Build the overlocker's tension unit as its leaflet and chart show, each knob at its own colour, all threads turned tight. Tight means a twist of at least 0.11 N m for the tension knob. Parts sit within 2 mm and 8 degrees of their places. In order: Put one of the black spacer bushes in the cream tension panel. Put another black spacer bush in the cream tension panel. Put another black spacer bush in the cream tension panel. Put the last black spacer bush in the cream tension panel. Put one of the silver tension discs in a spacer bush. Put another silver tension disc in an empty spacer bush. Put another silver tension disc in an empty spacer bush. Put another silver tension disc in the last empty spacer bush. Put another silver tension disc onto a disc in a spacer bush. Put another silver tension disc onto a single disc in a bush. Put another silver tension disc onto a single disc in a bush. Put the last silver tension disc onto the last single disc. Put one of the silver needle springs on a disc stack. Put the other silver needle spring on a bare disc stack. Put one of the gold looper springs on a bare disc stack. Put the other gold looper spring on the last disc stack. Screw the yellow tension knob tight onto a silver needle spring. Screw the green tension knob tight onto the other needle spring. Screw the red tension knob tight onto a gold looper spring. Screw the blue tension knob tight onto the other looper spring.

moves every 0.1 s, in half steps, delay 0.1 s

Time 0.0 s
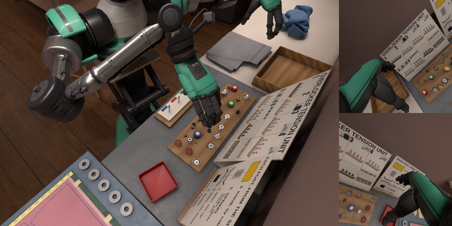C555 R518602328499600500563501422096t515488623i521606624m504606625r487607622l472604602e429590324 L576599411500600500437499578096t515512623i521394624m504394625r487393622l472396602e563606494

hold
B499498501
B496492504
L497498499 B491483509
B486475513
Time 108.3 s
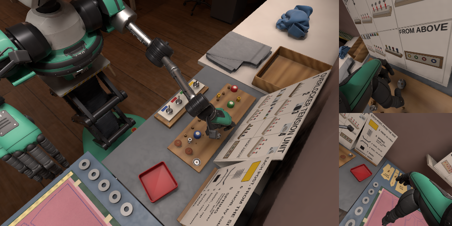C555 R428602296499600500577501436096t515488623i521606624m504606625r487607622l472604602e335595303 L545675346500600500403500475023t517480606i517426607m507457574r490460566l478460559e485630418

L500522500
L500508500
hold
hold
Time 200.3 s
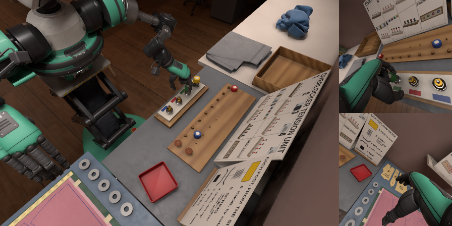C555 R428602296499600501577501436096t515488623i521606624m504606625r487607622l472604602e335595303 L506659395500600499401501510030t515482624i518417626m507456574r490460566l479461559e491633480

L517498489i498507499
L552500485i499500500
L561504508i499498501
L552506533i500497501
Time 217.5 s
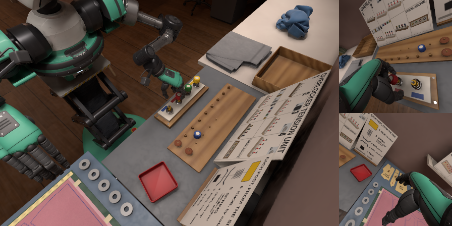C555 R428602296499600501577501436096t515488623i521606624m504606625r487607622l472604602e335595303 L498658382500600499400500509030t515482625i516418626m506456574r490460566l478461559e497630465

L472500544i499511499
L498500553i499505499
L521500546i498500500
L536502524i499498500
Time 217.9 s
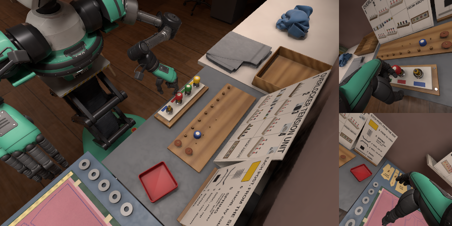C555 R428602296499600500577501436096t515488623i521606624m504606625r487607622l472604602e335595303 L496658391500600500400500509024t515482625i516429625m506456574r490460566l478461559e496628473

L541500501i499497500e503480518
L534500478i500496501
L522498463i500495501
L499500455
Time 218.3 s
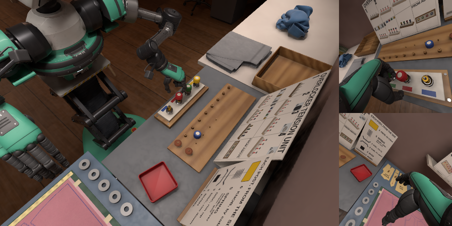C555 R428602296499600500577501436096t515488623i521606624m504606625r487607622l472604602e335595303 L504658387500600500400500509027t515482625i514422626m507456574r490460566l478461559e497626473

L478500457
L462500475
L454500497i501506500
L457502522i500508499
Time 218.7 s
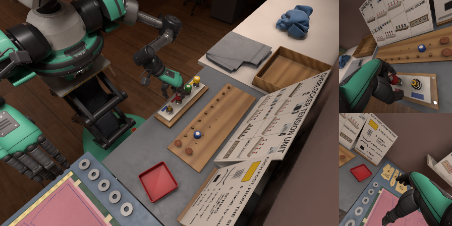C555 R428602296499600501577501436096t515488623i521606624m504606625r487607622l472604602e335595303 L498658382500600499400500509029t515482625i517418626m506456574r490460566l478461559e497629465

L472502542i499510499
L498502553i497506499
L521502546
L536502526i498497500
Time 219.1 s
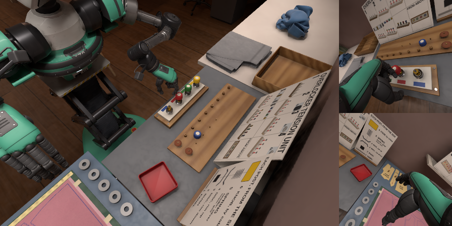C555 R428602296499600500577501436096t515488623i521606624m504606625r487607622l472604602e335595303 L497658392500600500400500509024t515482625i515429625m507456574r490460566l478461559e496628473

L542500502i499497500
L532500478i500497500e508494488
L523498465i500497501
L520498468i501498501
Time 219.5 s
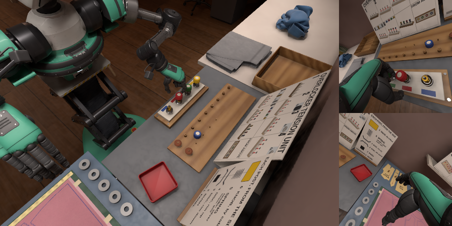C555 R428602296499600500577501436096t515488623i521606624m504606625r487607622l472604602e335595303 L503658388500600500400500509027t515482625i514424625m507456574r490460566l478461559e497626473

L517498482
L509500494
hold
hold
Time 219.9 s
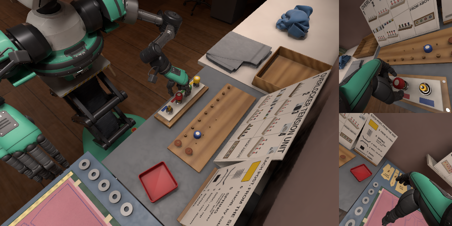C555 R428602296499600500577501436096t515488623i521606624m504606625r487607622l472604602e335595303 L506658386500600500400500509026t515482625i515424626m507456574r490460566l478461559e497627471

hold
hold
L493500503
L484498504
L477498490
